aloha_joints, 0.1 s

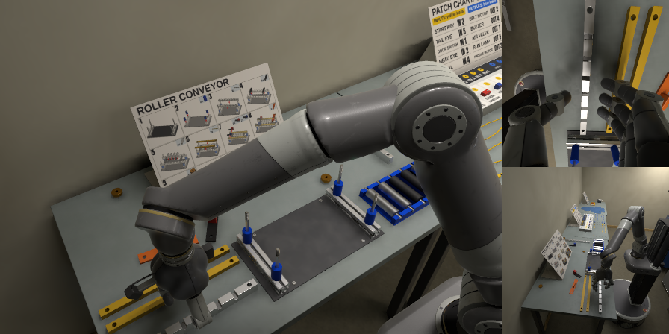R joints -32 27 24 100 -31 66 41, 403 423 884, 0 0 -100, 100 3 0, 50, tips 0 -38 175, 30 35 178, 0 35 178, -30 35 178. Torso joints 630. Base. Camera -20 523 1635, 64 -38 -67, -52 -85 -1
[-0.561, 0.463, 0.418, 1.740, -0.540, 1.156, 0.724, 0.33, 0.000, -0.038, 0.175, 0.030, 0.035, 0.178, 0.000, 0.035, 0.178, -0.030, 0.035, 0.178, 0.630, 0.000, 0.000, 0.000]

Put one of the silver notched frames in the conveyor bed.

[-0.569, 0.477, 0.412, 1.751, -0.544, 1.121, 0.749, 0.28, 0.000, -0.034, 0.175, 0.030, 0.031, 0.178, 0.000, 0.031, 0.178, -0.030, 0.031, 0.178, 0.630, 0.000, 0.000, 0.000]
